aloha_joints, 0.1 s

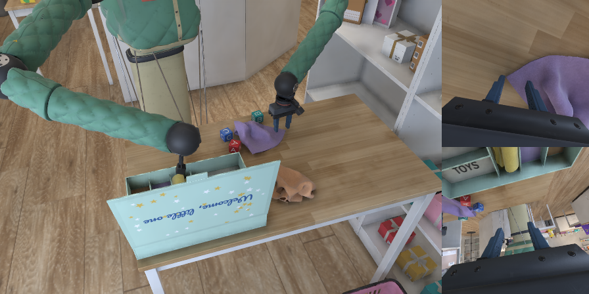R joints 83 38 -99 90 -53 101 62, 685 -147 240, -76 11 -64, -16 -99 1, 50. L joints 68 62 -103 118 63 -67 60, 578 317 30, 0 0 -100, -5 -100 0, 43. Torso joints 835. Base. Camera 1492 -335 962, -67 28 -68, 42 91 -4
[1.187, 1.086, -1.796, 2.068, 1.105, -1.175, 1.050, 0.39, 1.444, 0.656, -1.730, 1.579, -0.919, 1.758, 1.082, 0.46, 0.835, 0.000, 0.000, 0.000]

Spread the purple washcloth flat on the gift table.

[1.172, 1.072, -1.798, 2.056, 1.093, -1.166, 1.058, 0.35, 1.444, 0.656, -1.730, 1.579, -0.919, 1.758, 1.082, 0.46, 0.835, 0.000, 0.000, 0.000]
